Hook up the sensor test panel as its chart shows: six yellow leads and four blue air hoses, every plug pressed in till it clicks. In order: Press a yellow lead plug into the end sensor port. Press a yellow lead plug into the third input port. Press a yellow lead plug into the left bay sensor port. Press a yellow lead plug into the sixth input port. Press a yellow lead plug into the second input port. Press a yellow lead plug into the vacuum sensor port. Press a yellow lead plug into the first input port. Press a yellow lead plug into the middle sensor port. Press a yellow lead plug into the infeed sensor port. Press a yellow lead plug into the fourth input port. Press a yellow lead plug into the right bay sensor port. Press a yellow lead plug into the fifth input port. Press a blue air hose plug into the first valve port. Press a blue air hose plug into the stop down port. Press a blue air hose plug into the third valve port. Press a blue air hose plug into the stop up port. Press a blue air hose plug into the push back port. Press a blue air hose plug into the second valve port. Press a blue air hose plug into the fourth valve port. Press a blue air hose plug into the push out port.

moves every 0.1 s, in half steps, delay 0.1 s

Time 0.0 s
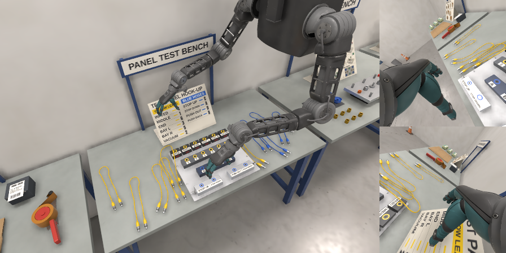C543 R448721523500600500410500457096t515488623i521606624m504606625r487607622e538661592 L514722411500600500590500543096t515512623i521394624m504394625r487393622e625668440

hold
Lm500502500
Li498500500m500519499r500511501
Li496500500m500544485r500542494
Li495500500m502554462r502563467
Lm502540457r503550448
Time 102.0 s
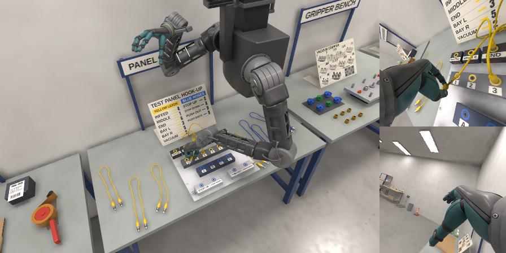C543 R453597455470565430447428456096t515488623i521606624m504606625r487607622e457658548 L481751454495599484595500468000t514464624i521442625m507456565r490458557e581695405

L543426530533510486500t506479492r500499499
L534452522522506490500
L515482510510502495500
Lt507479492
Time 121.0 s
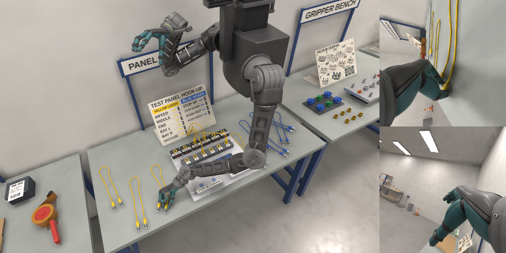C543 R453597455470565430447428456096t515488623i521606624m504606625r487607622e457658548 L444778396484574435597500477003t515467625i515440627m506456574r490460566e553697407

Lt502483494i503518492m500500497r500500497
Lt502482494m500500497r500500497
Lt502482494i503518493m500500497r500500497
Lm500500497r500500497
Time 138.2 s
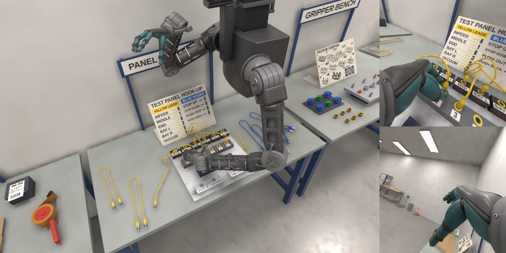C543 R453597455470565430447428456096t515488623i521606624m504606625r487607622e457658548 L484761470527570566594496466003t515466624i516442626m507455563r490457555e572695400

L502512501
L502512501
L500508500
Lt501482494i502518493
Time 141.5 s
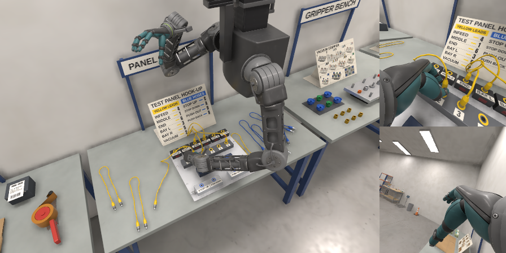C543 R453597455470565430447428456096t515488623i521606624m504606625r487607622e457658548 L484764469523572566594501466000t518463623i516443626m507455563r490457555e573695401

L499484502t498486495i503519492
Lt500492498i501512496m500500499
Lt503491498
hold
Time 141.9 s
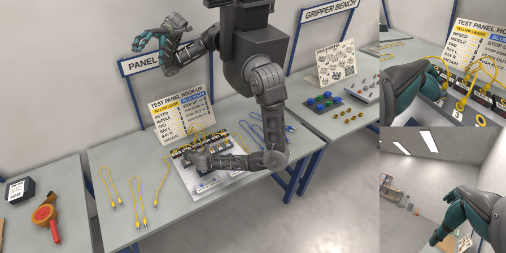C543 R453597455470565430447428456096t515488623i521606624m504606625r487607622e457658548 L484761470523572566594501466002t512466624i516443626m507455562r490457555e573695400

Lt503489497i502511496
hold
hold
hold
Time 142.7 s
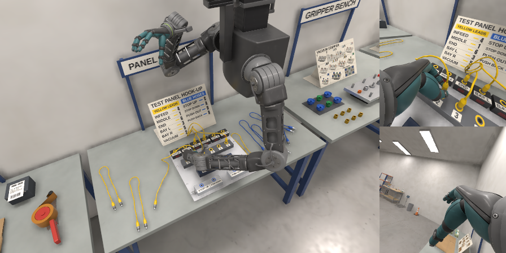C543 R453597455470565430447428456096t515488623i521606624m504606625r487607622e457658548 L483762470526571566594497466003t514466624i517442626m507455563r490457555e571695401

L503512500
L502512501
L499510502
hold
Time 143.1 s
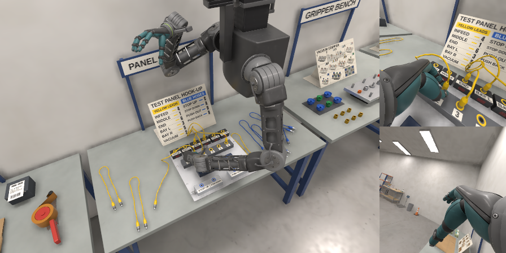C543 R453597455470565430447428456096t515488623i521606624m504606625r487607622e457658548 L483764470526570566594497466002t515466624i517442626m507455563r490457555e571696402

Lt502481493i503519492
Lt502478491i503522490
Lt503472488i504528486
L503500500503500503500t503468485i503531483
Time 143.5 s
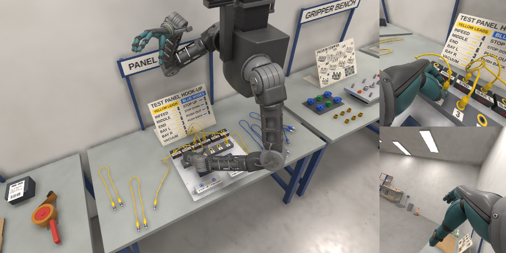C543 R453597455470565430447428456096t515488623i521606624m504606625r487607622e457658548 L483765470526570566594497466002t516466624i520443626m507455563r490457555e571696402

L501500498507500504500t504465483i504534480
L504502498508500507500
L505504497506500508500
L508508497506500508500i507534481
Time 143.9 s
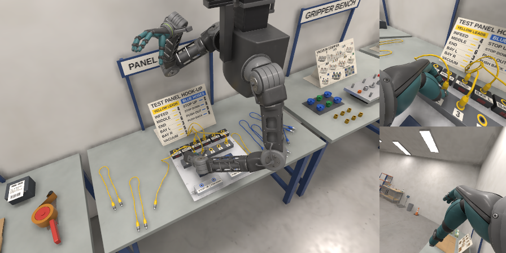C543 R453597455470565430447428456096t515488623i521606624m504606625r487607622e457658548 L484765470523568569594503466002t515465624i516443626m507455563r490457555e572696403

L508512497505500507500
L510516495503500508500
L511522494502500510500
L512526495
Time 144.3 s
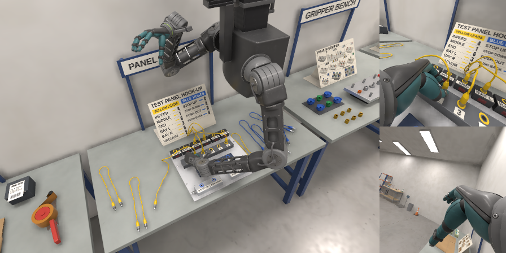C543 R453597455470565430447428456096t515488623i521606624m504606625r487607622e457658548 L484766469518567572594511467001t517465624i516443626m507455563r490457555e574697406

L514530496499500502500
L514526496
hold
L507510498495502490500
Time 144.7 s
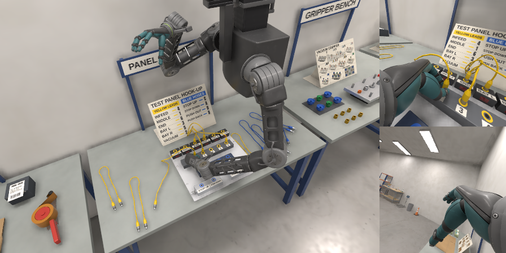C543 R453597455470565430447428456096t515488623i521606624m504606625r487607622e457658548 L484767469516567573594513467000t519463624i516441626m507455563r490457555e574697407

L502502501492502485500t500468484i507537480
L502502501494500489500
hold
hold
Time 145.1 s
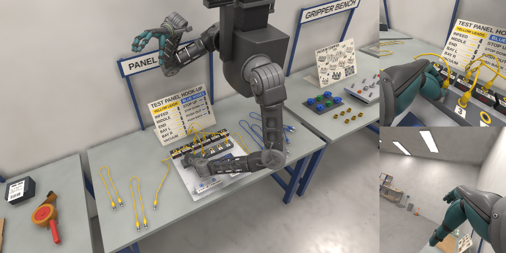C543 R453597455470565430447428456096t515488623i521606624m504606625r487607622e457658548 L484767470521568571594506467001t518464624i516441626m507455563r490457555e573697405

hold
L500500500500500500500
hold
Lt503467483
hold
Lt501479491i504523490
L502502501t500496499i501504499
L502504501498502499500t500502500i499498500
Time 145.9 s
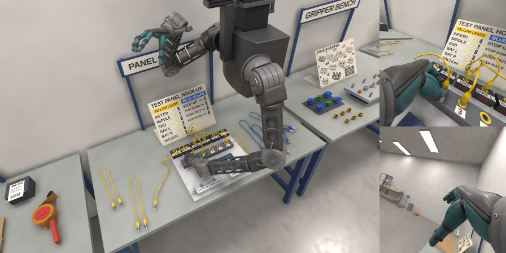C543 R453597455470565430447428456096t515488623i521606624m504606625r487607622e457658548 L484767469521568571594506467001t518464624i517441626m507455563r490457555e573697405

Lt500503500i499496500
Lt499507500i499493499m500500502r500501502
Lt498509500i499492499m500499504r500501505
Lt498506500i499495499m500500505r500503506
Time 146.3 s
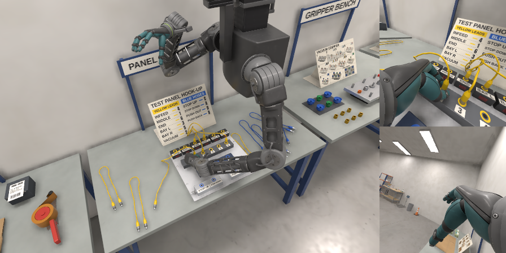C543 R453597455470565430447428456096t515488623i521606624m504606625r487607622e457658548 L484768470522568570594505466010t517470624i516435626m507455564r490458557e572697405

L500498500m499502507r500502506
L498494493t499500500i500501500r500501505
L496480478m500501504r500500504
L489460461497498500500
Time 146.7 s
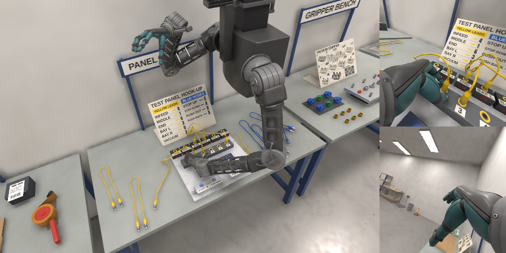C543 R453597455470565430447428456096t515488623i521606624m504606625r487607622e457658548 L484767469522568570594505466015t516474624i515432625m506457571r490460564e572697404

L482442450490496502500m500500502
L478432449482496505500m500500502
L476428458474494509500
L475430465468494509500
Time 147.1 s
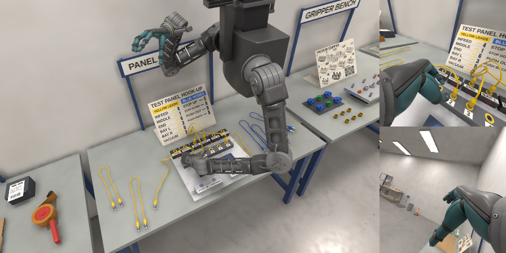C543 R453597455470565430447428456096t515488623i521606624m504606625r487607622e457658548 L480754458518575563595505468014t516474624i515432625m507457574r490460566e574692395

L474436469465492509500
L468448467464492511500
L464464466465492509500
L461478463465492509500
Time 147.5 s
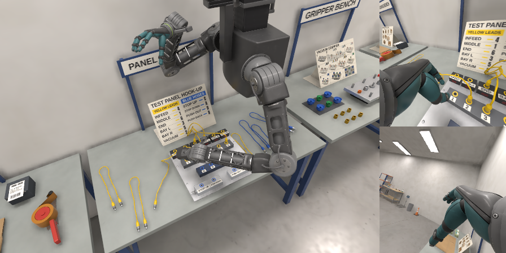C543 R453597455470565430447428456096t515488623i521606624m504606625r487607622e457658548 L472742449507592540596504473014t516474624i515432625m507457574r490460566e574687388

L459490462464492508500
L460500460464492508500
L461508463464492508500
L465512464462494507500
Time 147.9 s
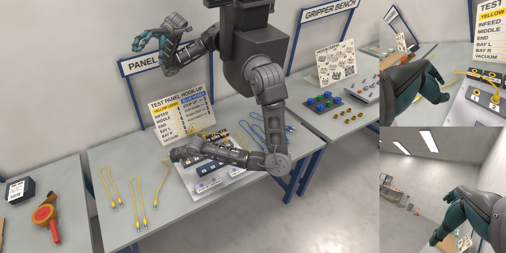C543 R453597455470565430447428456096t515488623i521606624m504606625r487607622e457658548 L464741441501598518597503478014t515474624i515432625m507457574r490460566e571689390

L465514467462494507500
L464516466462492507500
L464518466464492505500
L464518466464492505500
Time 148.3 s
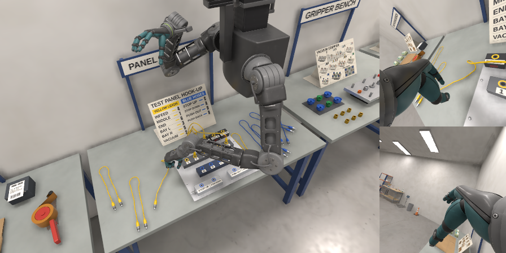C543 R453597455470565430447428456096t515488623i521606624m504606625r487607622e457658548 L456744432496599490598502482014t515474624i515432625m507457574r490460566e566693395

L465520464464494505500
L465522464464494505500
L463524463464494505500
L461526463462494504500
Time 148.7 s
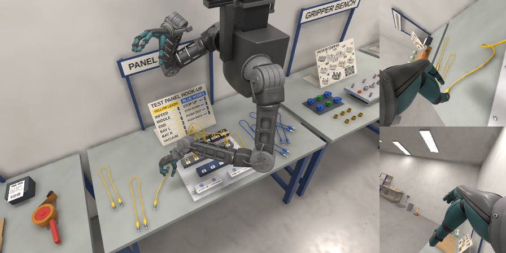C543 R453597455470565430447428456096t515488623i521606624m504606625r487607622e457658548 L447749422494592460599501487014t515474624i515432625m507457574r490460566e558696402

L461530463462492504500
L459536464462492504500
L458540463463494502500
L455546461463494502500
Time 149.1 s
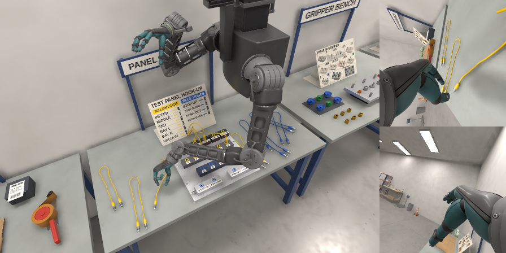C543 R453597455470565430447428456096t515488623i521606624m504606625r487607622e457658548 L440755414494579439600501492014t515474624i515432625m507457574r490460566e551697407

L456552459463494502500
L461556466469496502500
L468552470479496500500
L477542477489498501500
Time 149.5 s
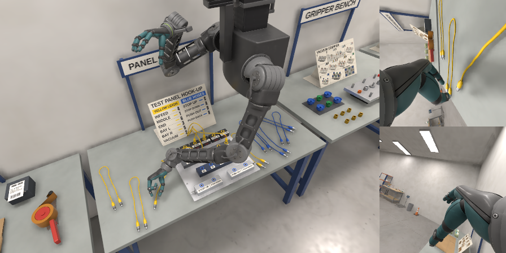C543 R453597455470565430447428456096t515488623i521606624m504606625r487607622e457658548 L430767404497560420600500496014t515474624i515432625m507457574r490460566e534696417

L489526488
L500514497
L500504500500500500500
hold
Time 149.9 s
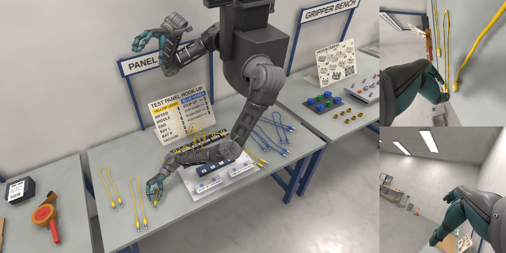C543 R453597455470565430447428456096t515488623i521606624m504606625r487607622e457658548 L429770403497559419600500496014t515474624i515432625m507457574r490460566e531695419

hold
hold
hold
L501520498
L501540498
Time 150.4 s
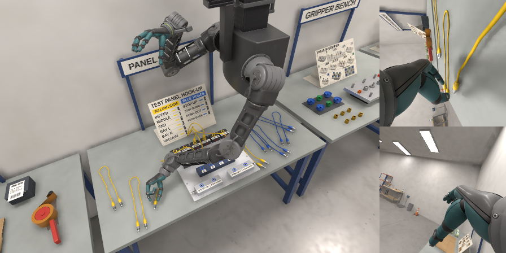C543 R453597455470565430447428456096t515488623i521606624m504606625r487607622e457658548 L429771402497559419600500496014t515474624i515432625m507457574r490460566e530695419

L503542500500502500500
L502532501
L501518498
hold
